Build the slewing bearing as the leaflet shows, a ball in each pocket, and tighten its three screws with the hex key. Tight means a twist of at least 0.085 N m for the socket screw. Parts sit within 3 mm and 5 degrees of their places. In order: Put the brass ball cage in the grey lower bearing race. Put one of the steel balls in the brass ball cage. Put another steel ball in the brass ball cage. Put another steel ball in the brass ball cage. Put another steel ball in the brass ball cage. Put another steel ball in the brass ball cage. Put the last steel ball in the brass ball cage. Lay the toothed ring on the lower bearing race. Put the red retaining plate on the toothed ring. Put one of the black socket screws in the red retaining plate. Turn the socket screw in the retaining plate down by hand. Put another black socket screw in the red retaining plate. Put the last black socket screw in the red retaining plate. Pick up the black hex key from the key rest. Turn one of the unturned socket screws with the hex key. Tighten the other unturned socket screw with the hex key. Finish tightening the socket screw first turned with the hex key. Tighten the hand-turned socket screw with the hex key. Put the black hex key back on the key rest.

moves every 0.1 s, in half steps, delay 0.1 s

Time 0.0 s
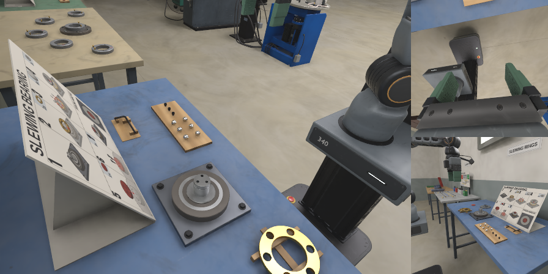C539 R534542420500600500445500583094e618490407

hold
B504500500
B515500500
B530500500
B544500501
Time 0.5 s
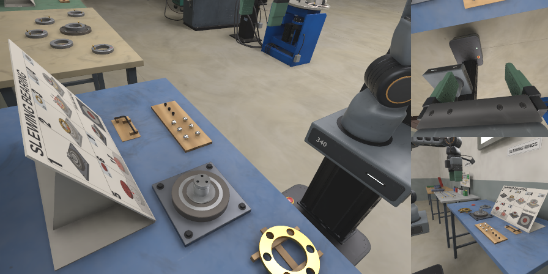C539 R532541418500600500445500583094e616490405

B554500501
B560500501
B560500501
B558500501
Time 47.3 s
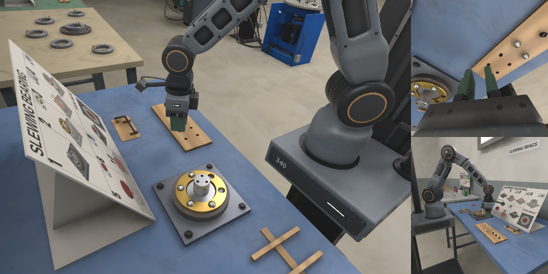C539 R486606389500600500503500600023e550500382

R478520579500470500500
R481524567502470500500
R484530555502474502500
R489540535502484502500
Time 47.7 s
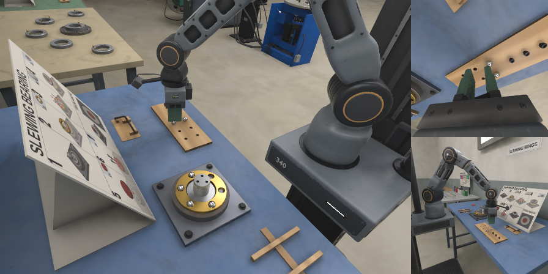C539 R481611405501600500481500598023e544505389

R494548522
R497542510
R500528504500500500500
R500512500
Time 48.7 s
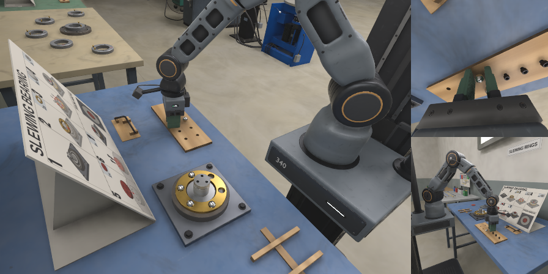C539 R480620409500600500476500597021e538510393

hold
hold
R500500500500500500495
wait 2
R502484498
R505466492
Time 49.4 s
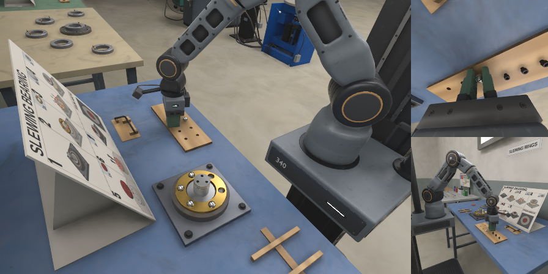C539 R480620409500600500476500597015e538510393

R509450481
R516446467500502500500
R528448448500504500500
R537452428
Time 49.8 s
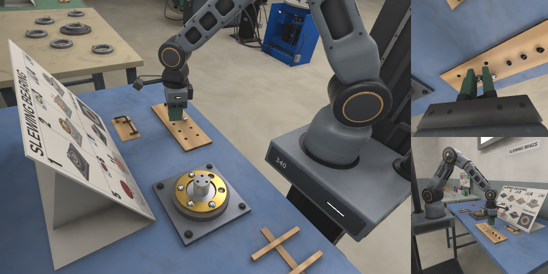C539 R483610404500600500478500597015e544505390

R542458415500502498500
R545466409500504498500
R547476409
R547484411498504500500
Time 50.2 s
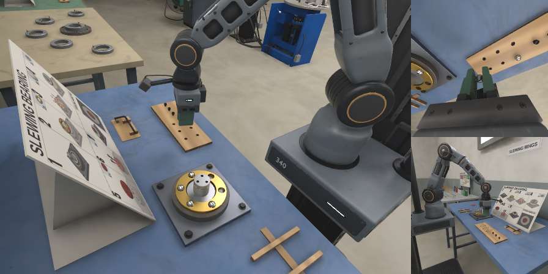C539 R492602386500600501480499598015e555497382

R547492411
R549496409498504500500
R549498407
R545498407498502498500
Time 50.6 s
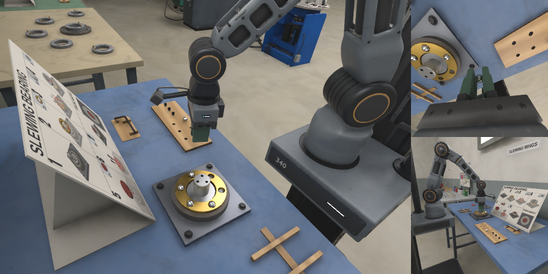C539 R502600368500600500483499598015e564494376

R543498411498504498500
R542502415
R540518419500502500500
R533534426
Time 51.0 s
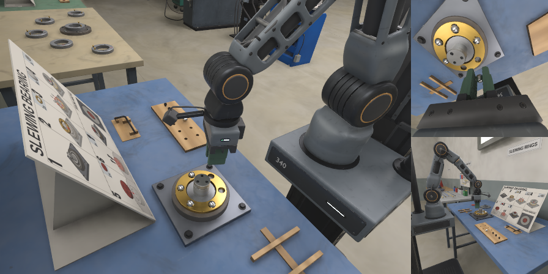C539 R511600349500600500485500599015e569492371

R522548451
R510552479
R502546494
R498532498498500500514
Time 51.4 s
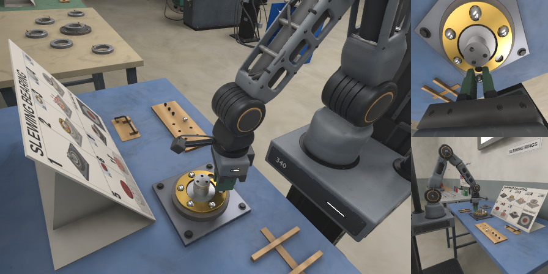C539 R515610341500600501485499599015e564494366

R498514500500500500505
R498504500
hold
hold
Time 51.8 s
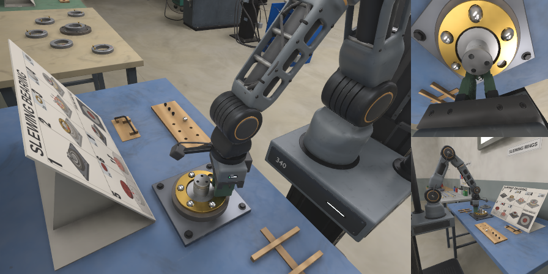C539 R514613341500600500485500599023e561496364

hold
hold
hold
R500482500
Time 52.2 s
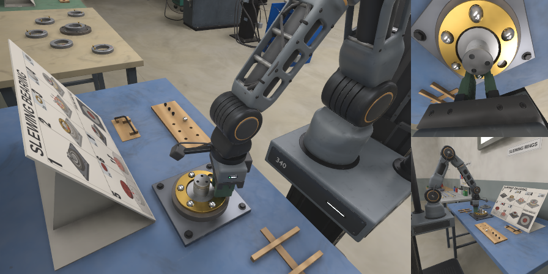C539 R514613341500600500485500599020e561496364

R498464504
R493444518498498500505
R487438537500494500504
R478454561500490500500
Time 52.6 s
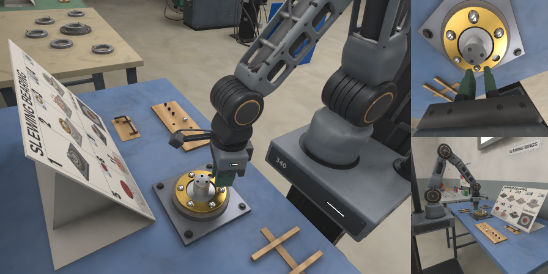C539 R513604343500600500484500599020e566494367

R472478578500486500500
R469494590500484500500
R469498594502484500500
R469502596502484500500
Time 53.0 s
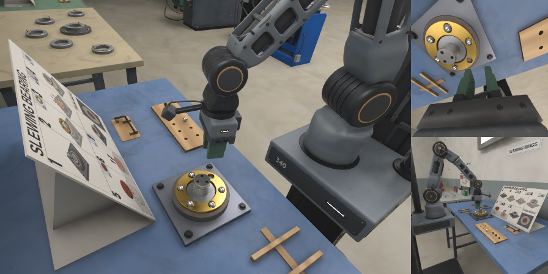C539 R508599360500600499474501597024e569492373

R467504596502484500500
R467504598502484500500
R467506598502484500500
R467514598500484500500
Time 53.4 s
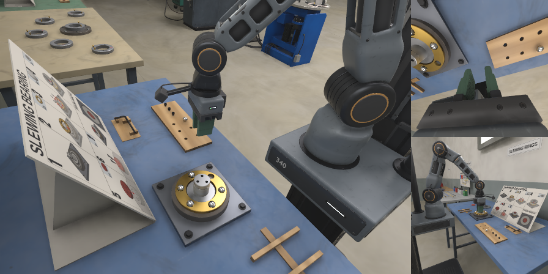C539 R501600380500600500463500593024e565493378

R467522600500484500500
R467528600502484500500
R467534596502484500500
R470542586502484502500
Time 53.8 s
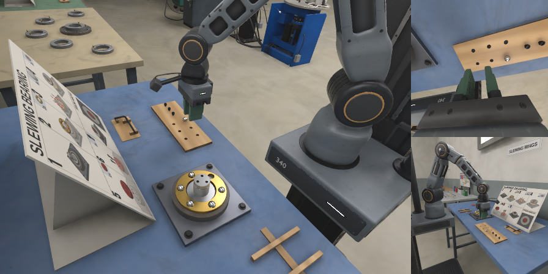C539 R494604400501600500453501588024e557497385

R475548572502484502500
R482554549502490500500
R488556529
R493546514
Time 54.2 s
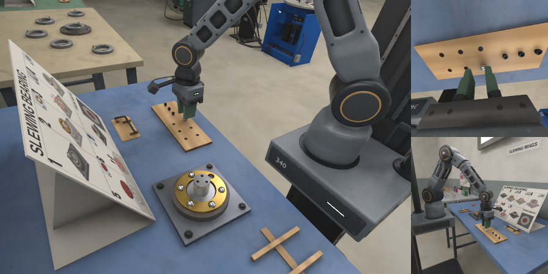C539 R490614413500600500445500583024e547503393

R498530506
R498516500
R498506500
hold
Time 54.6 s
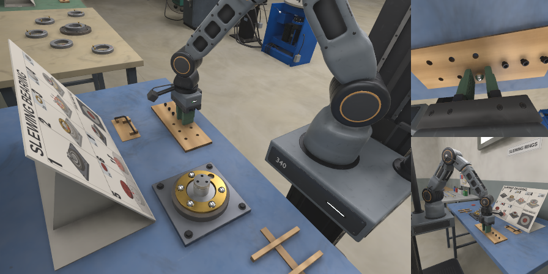C539 R489620414500600500445500584024e543507395

R500500500500500500487
R500500500
hold
hold
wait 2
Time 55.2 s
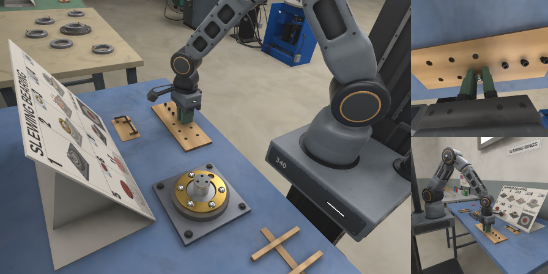C539 R489620414500600500445500583015e543507395

hold
R500500500500500500495
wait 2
R500484498
R502466494
R505454480500496500500
R511454465500492500500
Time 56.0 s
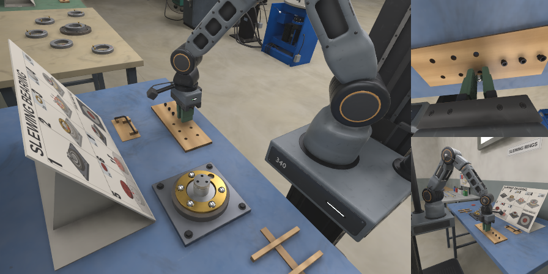C539 R489617414500600500445500584015e544505394

R516460443500488500500
R524464424500486500500
R529470410498486500500
R531476404498486500500
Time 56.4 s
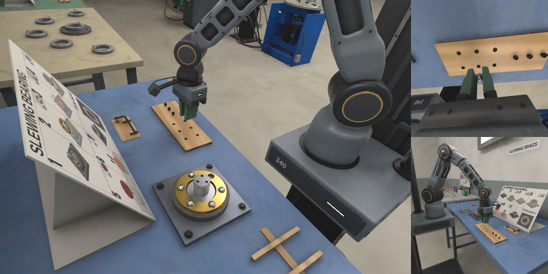C539 R493608403500600501439499579015e552499388

R529484406498486500500
R527490406500486500500
R527498406500486498500
R527504404498486498500
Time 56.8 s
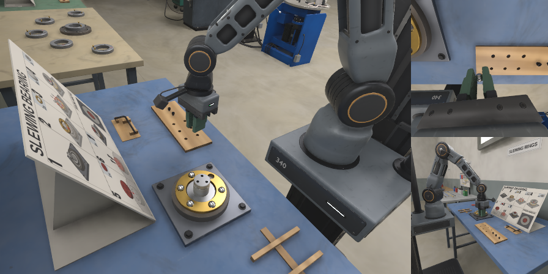C539 R499604383500600501431499573015e560495380

R529506404498486500500
R529506404498486500500
R529504410498486500500
R524508424498486500500
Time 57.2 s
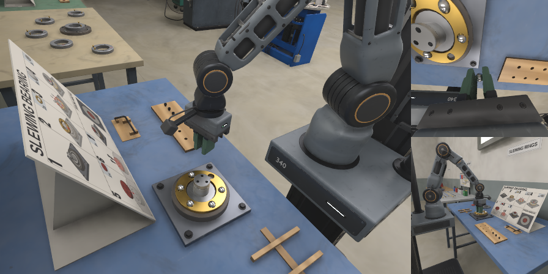C539 R505605363500600501424500565015e563494374

R518522447500490500500
R510534467
R503534482
R502526494498500500514
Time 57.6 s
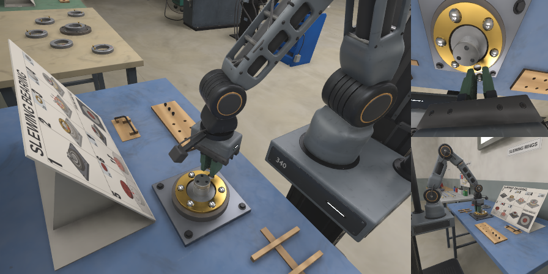C539 R509609351500600501420500560015e561495369

R502514500498500500505
hold
hold
hold
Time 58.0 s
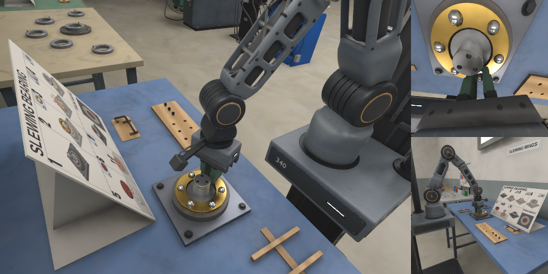C539 R509613350500600500420500560019e559496368

hold
hold
hold
R500484500
R502464498500500500507
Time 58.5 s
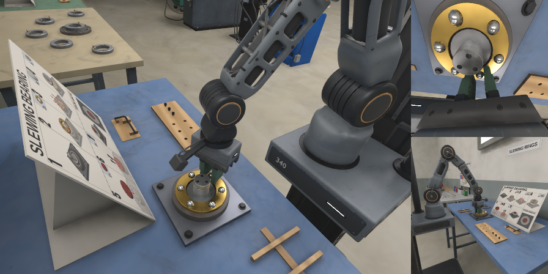C539 R509612350500600500420500560020e559496368

R503440486500502500500
R504432470500504500515
R502448446500508500500
R499474428500510500510
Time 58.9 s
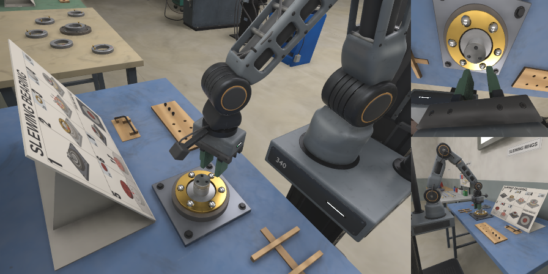C539 R509602348500600500421500561033e567493370

R492492415500510500500
R488500411500510498507
R485502407500512500500
R479504400500512500508
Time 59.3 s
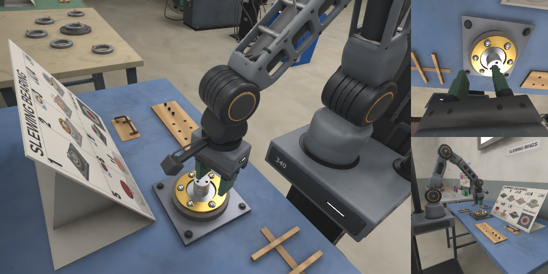C539 R508598331500600500425500566050e565495364

R473506396498512500500
R469510396498512500507
R471514396498510500500
R473514396500510500508
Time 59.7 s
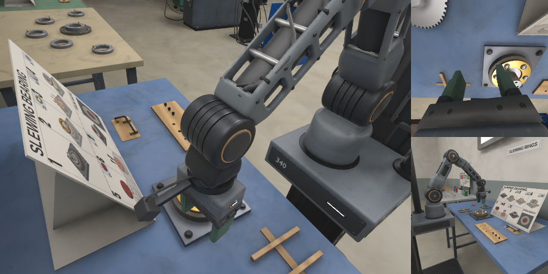C539 R503599310500600500432500573065e558501353

R473512396500512500500
R473512398498512500505
R475518402498512500500
R479524408498510502500
